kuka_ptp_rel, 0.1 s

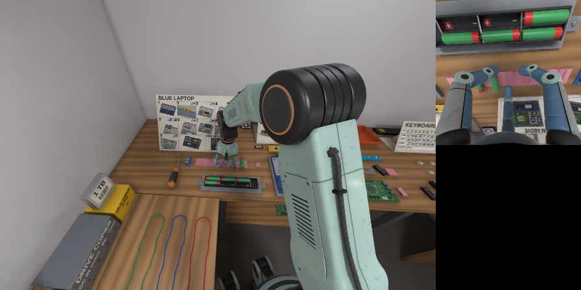R joints 2 23 100 0 46 -35, 479 -23 63, 1 -1 -100, 84 54 0, 40, tips 0 -28 147, 25 14 147, -25 14 147. Torso joints 205. Base. Camera 53 181 637, 67 -25 -70, -35 -94 0

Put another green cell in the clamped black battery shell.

PTP_REL {A1 1.36, A2 1.27, A3 -1.64, A4 0.66, A5 0.45, A6 -9.80}
GRIP(39.7)
